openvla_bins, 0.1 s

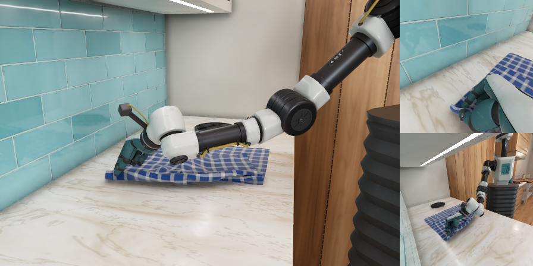R -223 101 901, -56 82 10, -26 -29 92, 0, tips 15 41 123, 16 55 124, 7 45 63, -10 43 56, -22 42 51. Camera 376, 0 -96 -27

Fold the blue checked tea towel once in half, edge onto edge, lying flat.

129 126 135 129 132 128 0 128 128 128 128 128 128 128 128 128 128 128 128 128 128 128
